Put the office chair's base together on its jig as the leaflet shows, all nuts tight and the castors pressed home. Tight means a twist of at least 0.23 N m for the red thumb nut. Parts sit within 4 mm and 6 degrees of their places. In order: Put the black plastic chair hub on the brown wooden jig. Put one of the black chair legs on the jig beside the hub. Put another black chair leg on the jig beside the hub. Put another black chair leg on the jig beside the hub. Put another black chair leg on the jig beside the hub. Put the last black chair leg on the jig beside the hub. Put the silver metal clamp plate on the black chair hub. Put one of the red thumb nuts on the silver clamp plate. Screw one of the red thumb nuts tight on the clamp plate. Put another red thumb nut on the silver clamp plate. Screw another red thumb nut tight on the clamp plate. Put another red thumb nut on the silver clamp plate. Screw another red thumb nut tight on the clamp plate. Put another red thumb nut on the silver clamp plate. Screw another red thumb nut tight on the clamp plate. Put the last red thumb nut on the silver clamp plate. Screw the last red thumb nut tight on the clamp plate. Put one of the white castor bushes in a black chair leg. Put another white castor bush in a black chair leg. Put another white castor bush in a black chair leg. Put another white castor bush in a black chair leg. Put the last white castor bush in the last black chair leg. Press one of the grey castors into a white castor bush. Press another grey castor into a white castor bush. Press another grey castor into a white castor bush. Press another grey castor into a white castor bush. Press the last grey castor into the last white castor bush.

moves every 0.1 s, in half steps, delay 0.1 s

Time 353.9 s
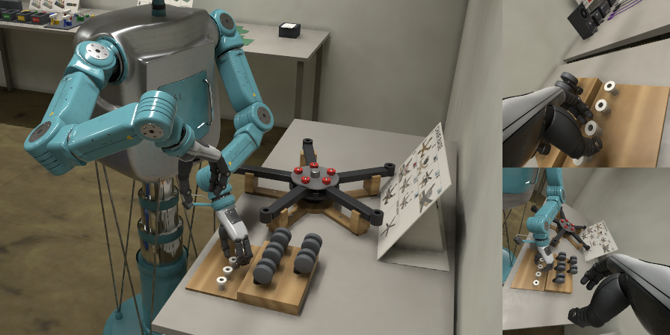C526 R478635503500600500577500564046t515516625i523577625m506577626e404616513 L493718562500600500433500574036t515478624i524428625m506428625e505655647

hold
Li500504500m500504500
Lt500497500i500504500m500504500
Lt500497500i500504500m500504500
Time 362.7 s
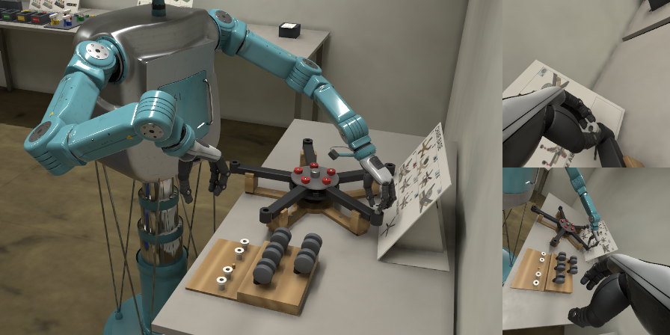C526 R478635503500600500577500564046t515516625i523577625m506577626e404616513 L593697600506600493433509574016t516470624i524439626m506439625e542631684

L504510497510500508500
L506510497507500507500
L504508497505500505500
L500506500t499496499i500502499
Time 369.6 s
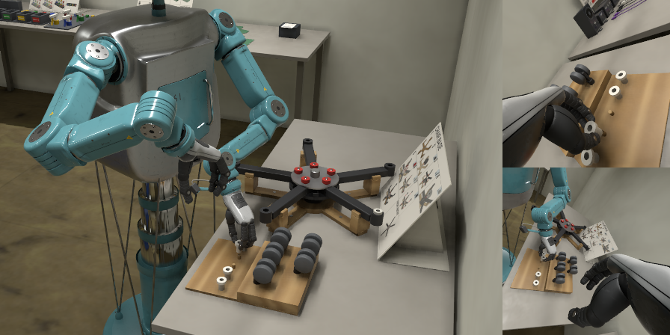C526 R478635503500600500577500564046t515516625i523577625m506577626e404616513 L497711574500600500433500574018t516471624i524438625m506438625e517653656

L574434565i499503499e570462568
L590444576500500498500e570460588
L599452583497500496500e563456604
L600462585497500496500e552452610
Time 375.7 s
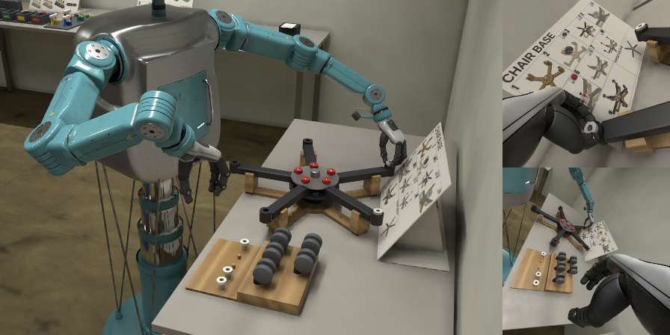C526 R478635503500600500577500564046t515516625i523577625m506577626e404616513 L618700675500600497432502574016t515469624i524438625m506438625e542621711

Lt500501500i500499500m500499500
Li500498500m500498501
Lt500501500i500497500m500497501
Lt500502500i500497500m500496501
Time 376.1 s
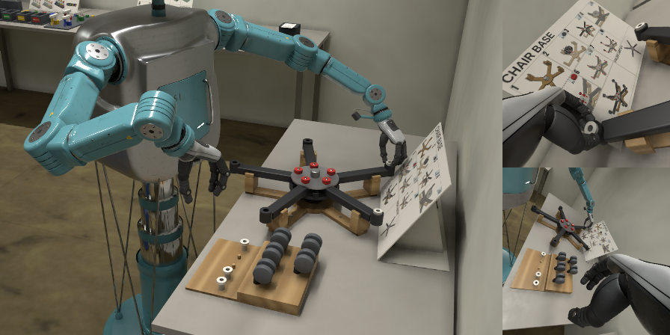C526 R478635503500600500577500564046t515516625i523577625m506577626e404616513 L618700675500600497432502574019t515471624i524437625m506438625e542621711

Lt500506500i500494500m500491501
Lt500507500i500493500m501488500
Lm501487500
Lm501490500
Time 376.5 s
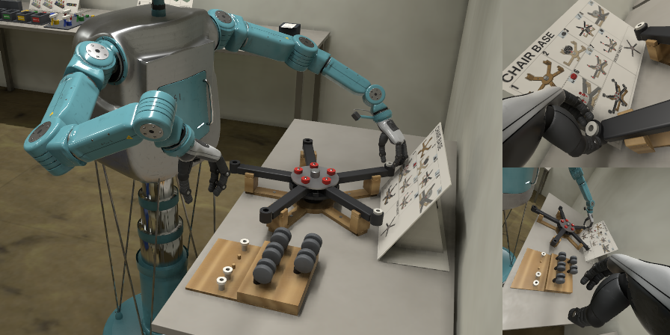C526 R478635503500600500577500564046t515516625i523577625m506577626e404616513 L618700675500600498432501574033t515477624i524430625m506429625e542621711

Lm500499500
Lm500503500
Lm500504500
hold
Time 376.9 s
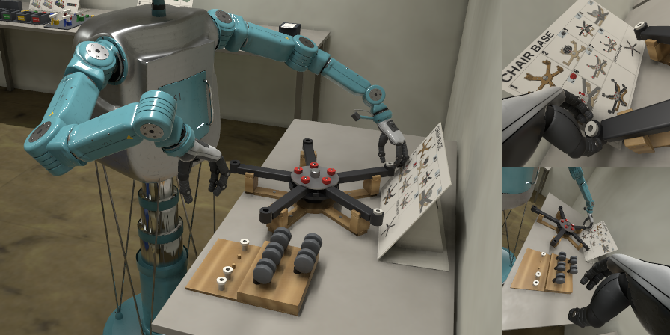C526 R478635503500600500577500564046t515516625i523577625m506577626e404616513 L618700675500600498432501574037t514479624i524428625m507425625e542621711

hold
hold
L488482490
L472466479
L446464462
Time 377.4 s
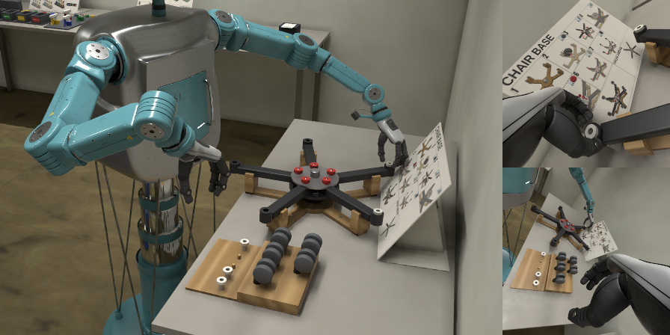C526 R479635503500600500577500564046t515516625i523577625m506577626e404616513 L616698673500600498432502574036t514479624i524428625m507427625e541620713

L426472445
L414478433
L406482426
L401490421500500502500
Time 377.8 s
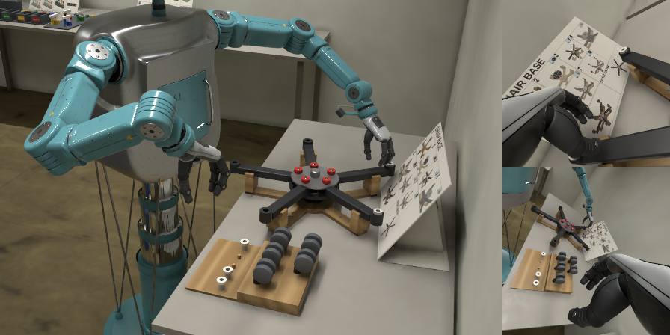C526 R478635503500600500577500564046t515516625i523577625m506577626e404616513 L601692662500600498433502574036t514479624i524428625m507427625e539610723

L399496420e500498500
L399498420e504508491
L401500417500500500500
L401500417
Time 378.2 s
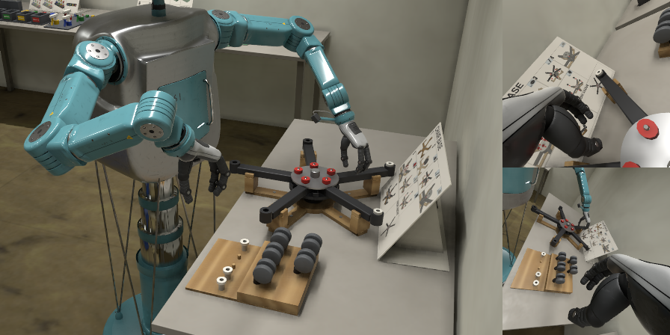C526 R478635503500600500577500564046t515516625i523577625m506577626e404616513 L579691645500600499433501574036t515479624i524428625m507427625e539608724

L397500418
L395500420
L397500420e517534442
L399502420e519536427
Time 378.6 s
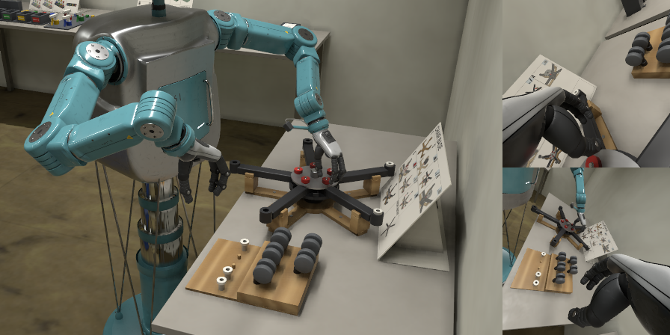C526 R478635503500600500577500564046t515516625i523577625m506577626e404616513 L560691630500600499433501574036t515479624i524428625m507427625e541615717

L397506418502502500500
L395508418
L397508420
L400510424e490548396
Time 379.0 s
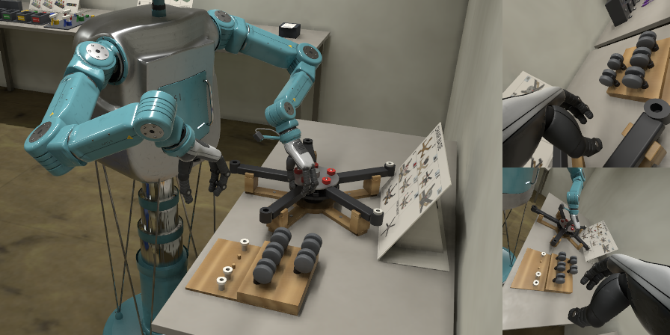C526 R478635503500600500577500564046t515516625i523577625m506577626e404616513 L538692613500600499433501574036t515479624i524428625m507427625e544625699

L400512424e481544392
L402516425e469546392
L405522429e458548398
L415526437e452542411
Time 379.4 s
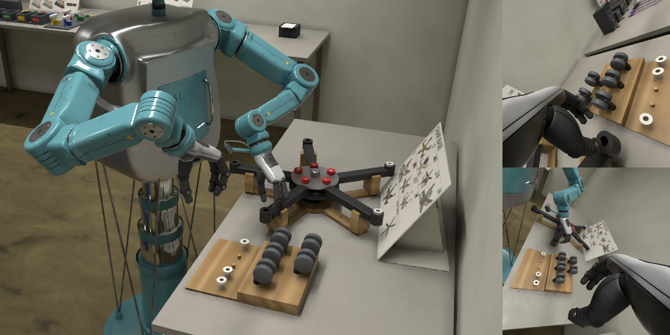C526 R478635503500600500577500564046t515516625i523577625m506577626e404616513 L517695596500600499433501574036t515479624i524428625m507427625e540635677

L426530445e451536426
L445540460
L465546474
L486532489
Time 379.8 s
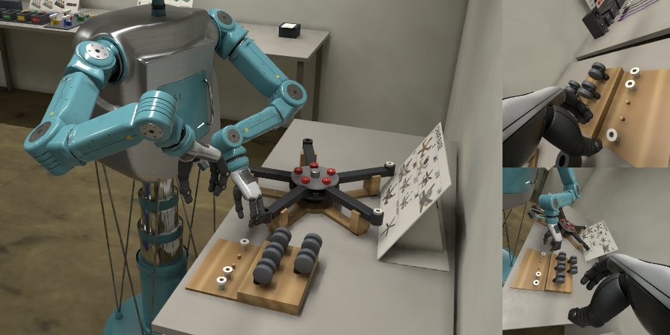C526 R478635503500600500577500564046t515516625i523577625m506577626e404616513 L501703584500600500433500574036t515479624i524428625m507427625e530643661

L495514497
hold
hold
L502518502502500502500
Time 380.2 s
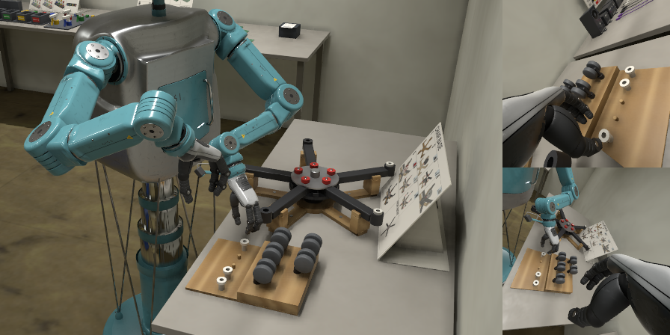C526 R478635503500600500577500564046t515516625i523577625m506577626e404616513 L499706583500600499433501574036t515479624i524428625m507427625e527645659

L504536501
L502546500
L502544498e487510498
L500538500e489508498
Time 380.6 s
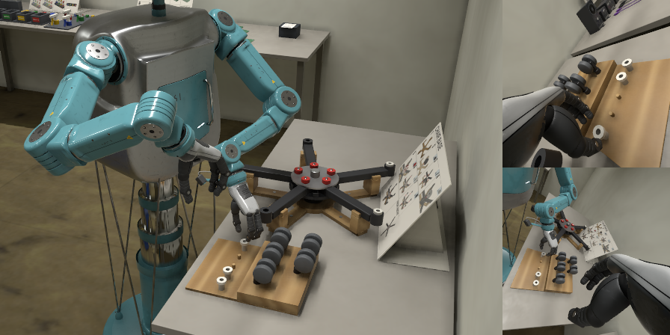C526 R478635503500600500577500564046t515516625i523577625m506577626e404616513 L500713583500600501433499574036t515479624i524428625m507427625e526647660

L500530500e492508500
L500518500
hold
hold
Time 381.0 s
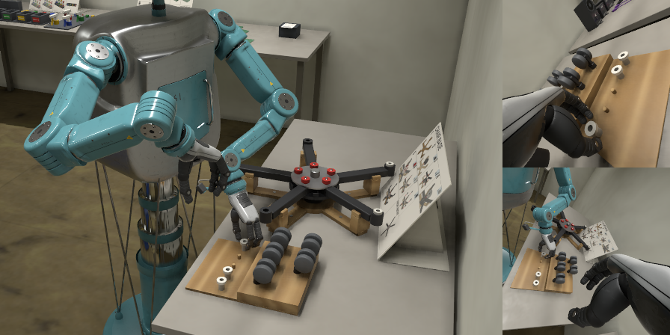C526 R478635503500600500577500564046t515516625i523577625m506577626e404616513 L500718583500600501433499574036t515479624i524428625m507427625e524649660

Lt501497500i500503500m500502500
Lt501495500i500505500m500504500
Lt500495500i500505500m500504500
Lt500495500i500505500m500504500
Lt500496500i500505500m500504501
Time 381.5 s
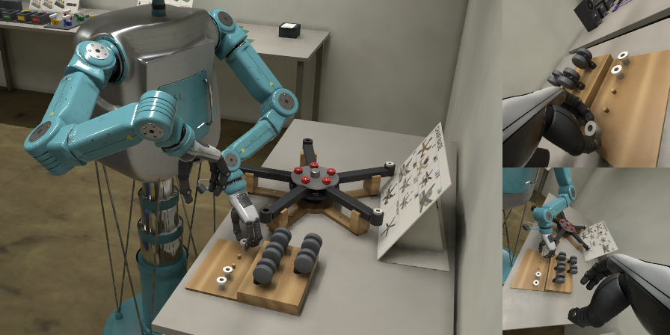C526 R478635503500600500577500564046t515516625i523577625m506577626e404616513 L500718583500600501433499574027t515474624i524433625m507431625e524649660

Lt500496500i500505500m500504501
Lt500495500i500506500m500505500
Li500506500m500506500
Lt500501500i499500500m500503500
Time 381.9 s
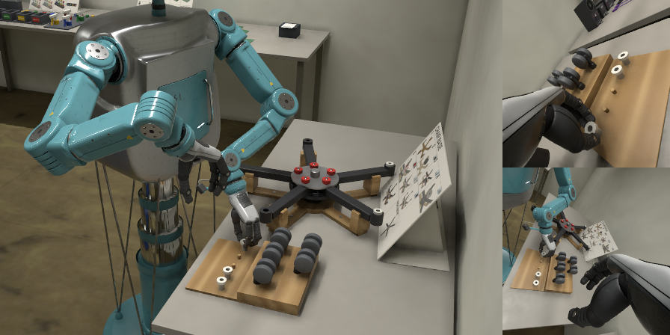C526 R478635503500600500577500564046t515516625i523577625m506577626e404616513 L500718583500600501433499574019t515471625i524438626m507436626e524649660

Lt500495499i499502499m500502499
Lt501490497i499504498m500503498
Lt501488497i499505498m499504498
Li499506498m499505498
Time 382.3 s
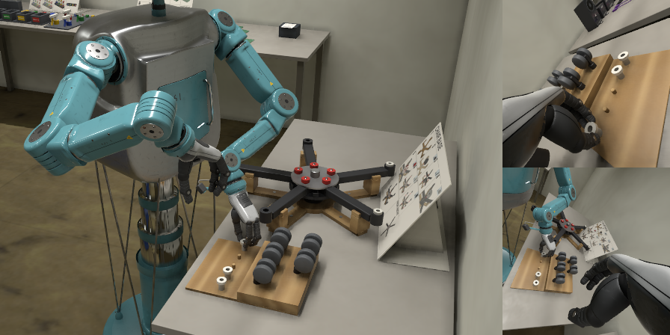C526 R478635503500600500577500564046t515516625i523577625m506577626e404616513 L500718583500600501433499574017t515470625i524439626m507437626e524649660

L500496500
L500472500
L502444500
L507418505498500498500e529470503
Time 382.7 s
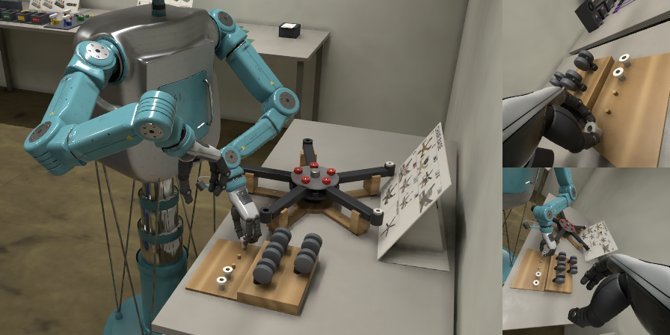C526 R478635503500600500577500564046t515516625i523577625m506577626e404616513 L500714583500600500433499574017t515470625i524439625m506437626e524648660

L517406513497500496500e538462509
L538406529495500495500e549458531
L563418551492502491500e555456563
L585442569490502488500e555456593
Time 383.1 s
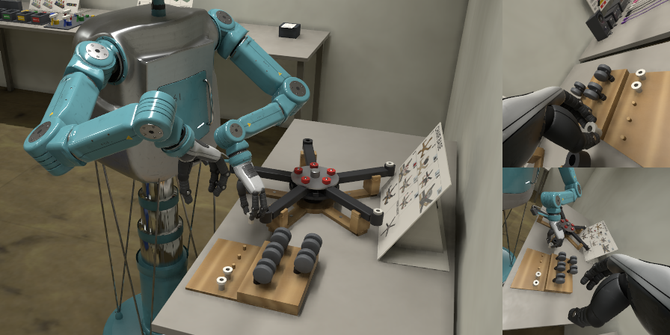C526 R478635503500600500577500564046t515516625i523577625m506577626e404616513 L506695588503600497433504574017t515470625i524439625m506437626e532641663

L594466578490502488500e546456613
L592486578490500490500e531460618
L585496573490500490500e518462613
L576504565492502491500
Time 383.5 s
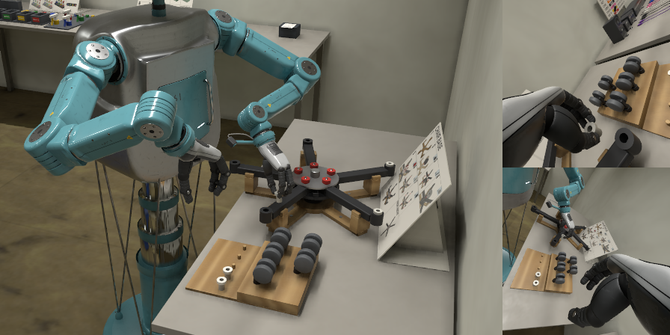C526 R478635503500600500577500564046t515516625i523577625m506577626e404616513 L525689603511599489435516574017t515470625i524439625m506437626e542632685

L562508555495502493500
L537506534
hold
hold
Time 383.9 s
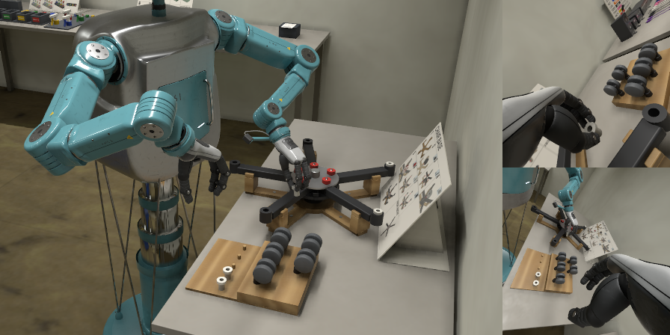C526 R478635504500600500577500564046t515516625i523577625m506577626e404616513 L536690612515598485436521574017t515470625i524439625m506437626e542627702

hold
hold
hold
B497501504
Lt500490497i499505499 B487503517
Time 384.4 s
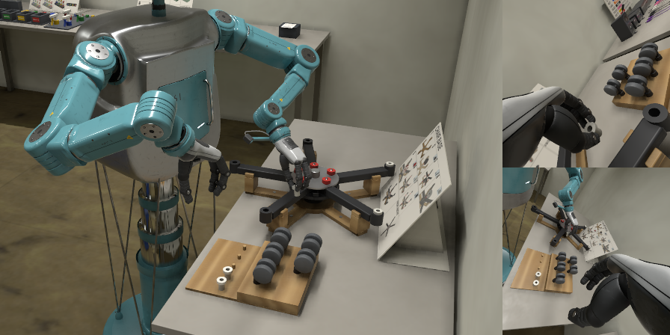C526 R478635503500600500577500564046t515516625i523577625m506577626e404616513 L536690612515598485436521574017t515470625i524439625m506437626e542627702

B475506535
B463508550
B456509559
B454509562
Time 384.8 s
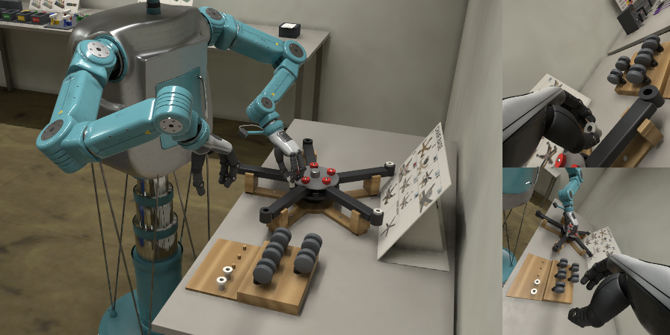C526 R485635516500600500570500571046t515516625i523577625m506577626e410616518 L531690630516598487429520568016t515470624i524439626m506437626e529627720

B457509559
B464508549
B475506535
B488503517
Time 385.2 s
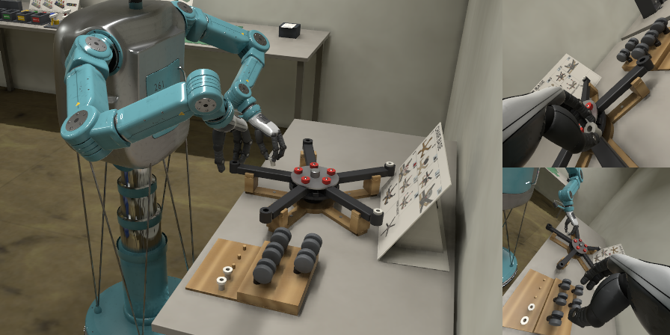C526 R492635541500600500557500582046t515516625i523577625m506577626e418616530 L518690661518598490419521554016t515470624i524439626m506437626e500627749

hold
hold
hold
hold
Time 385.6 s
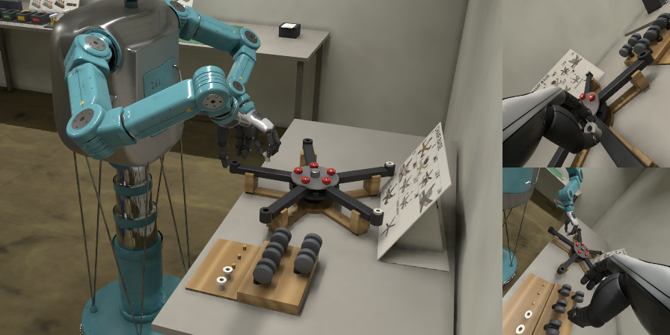C526 R493635545500600500554500584046t515516625i523577625m506577626e420616532 L516690666518598491417521552016t515470624i524439626m506437626e495627754

hold
hold
L512482518
L524464540
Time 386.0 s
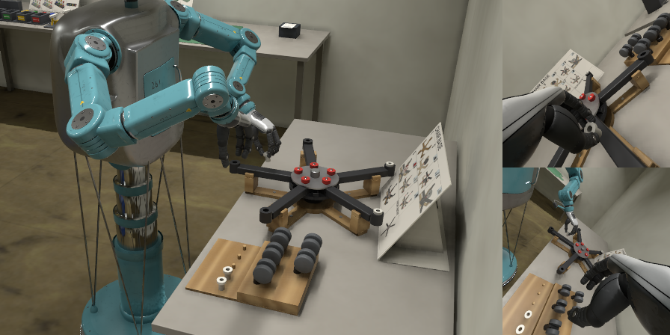C526 R493635545500600500554500584046t515516625i523577625m506577626e420616532 L516690666518598491417521552016t515470624i524439626m506437626e495627754

L530450563498500500500
L530448582
L520450602498502502500
L506456615498502502500
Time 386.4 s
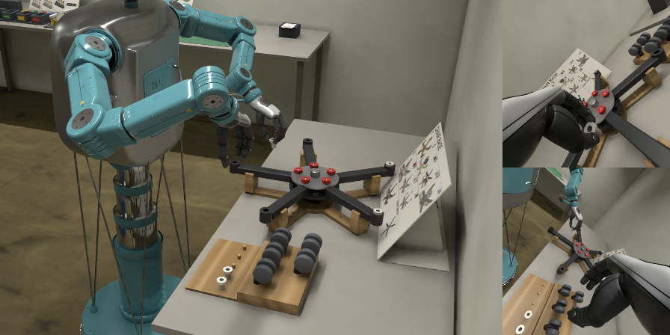C526 R493635545500600500554500584046t515516625i523577625m506577626e420616532 L520682676518598490417521552016t515470624i524439626m506437626e490617766

L501468624
L512482624496500503500
L549498609
L586512587498502502500
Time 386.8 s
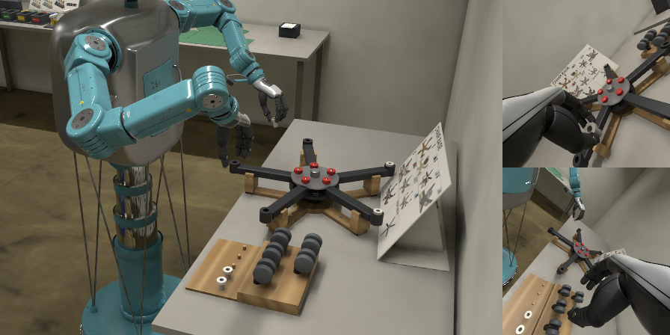C526 R493635545500600500554500584046t515516625i523577625m506577626e420616532 L522674700517598489417521552016t515470624i524439626m506437626e469603785

L610526562498502500500
L612536544498500500500
L594550533498500500500
L570562525e551520468
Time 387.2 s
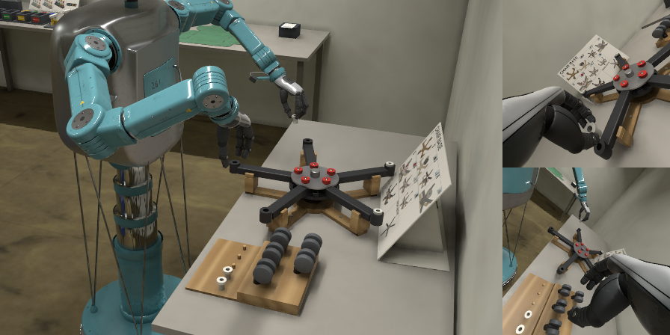C526 R493635545500600500554500584046t515516625i523577625m506577626e420616532 L543678718515598486418520553016t515470624i524440626m506437626e471603784

L540568517500500500500
L518564511
L503544506
L498516502500500500500
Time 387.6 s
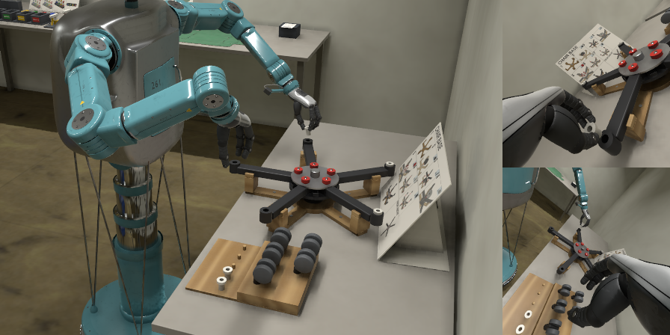C526 R493635545500600500554500584046t515516625i523577625m506577626e420616532 L553692722515598485418521553016t515470624i524440626m506437626e480609778

hold
hold
hold
hold
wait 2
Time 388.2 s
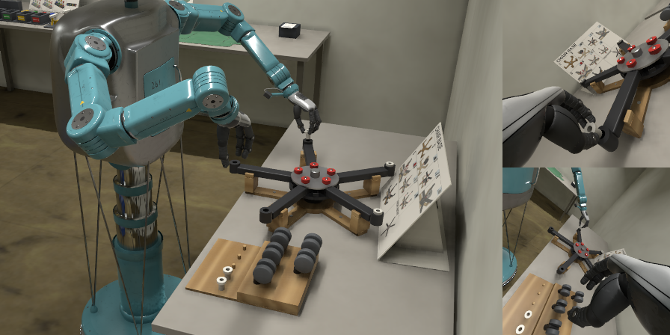C526 R493635545500600500554500584046t515516625i523577625m506577626e420616532 L553694722515598485418521553016t515470624i524440626m506437626e480610777

hold
L502500500
L504498499
hold
L500500500
hold
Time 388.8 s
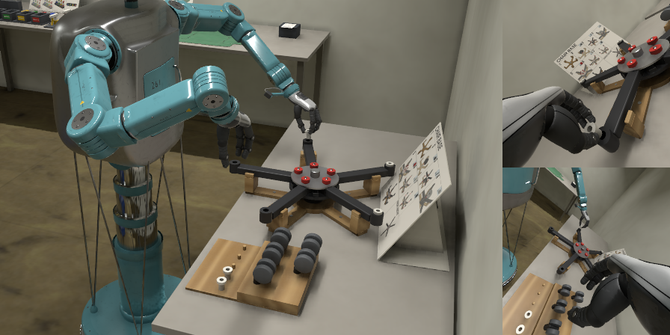C526 R493635545500600500554500584046t515516625i523577625m506577626e420616532 L554694722515598485418521553016t515470624i524440626m506437626e480610777

hold
L498504498496500499500
L496508499491500498500
L496508501493500497500
L498504500
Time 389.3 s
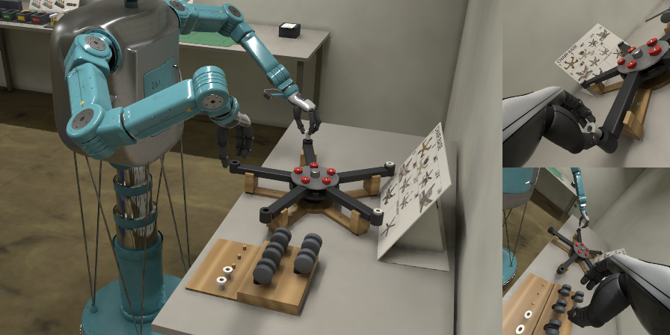C526 R493635545500600500554500584046t515516625i523577625m506577626e420616532 L553694722516597483418523552016t515470624i524440626m506437626e479611778

hold
L500504500
L498504500
L498504500
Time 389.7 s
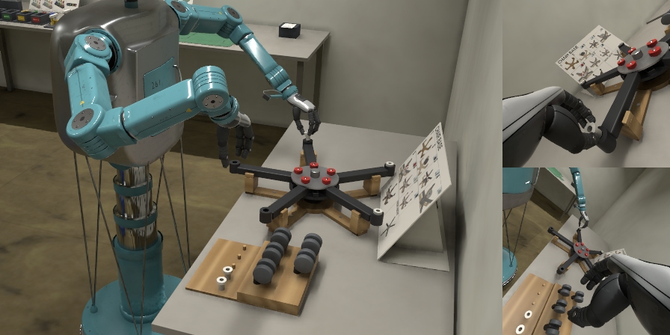C526 R493635545500600500554500584046t515516625i523577625m506577626e420616532 L553695722517597481418524552016t515470624i524440626m506437626e478612778

L498504500
L500504500
Lt500491498i499506498m501505498
hold
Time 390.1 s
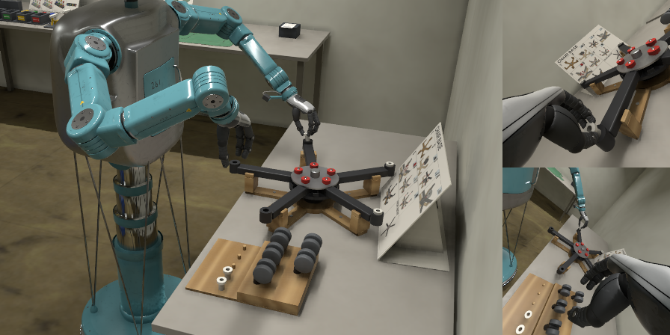C526 R493635545500600500554500584046t515516625i523577625m506577626e420616532 L553696722517597481418524552014t515468624i524441625m506438625e478613778

hold
hold
L500500500
hold
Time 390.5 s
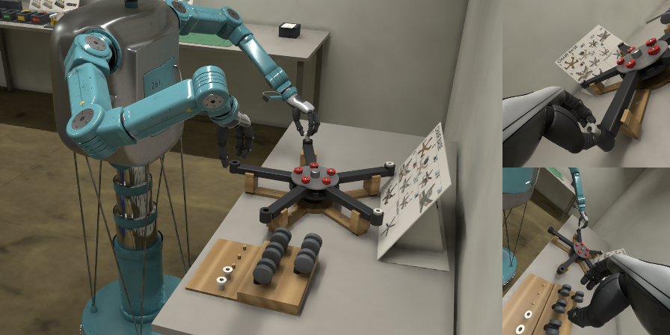C526 R493635545500600500554500584046t515516625i523577625m506577626e420616532 L553696722517597481418524552016t514470625i524441625m507437625e478613778

L500502500
hold
hold
hold
L503502493505500505500
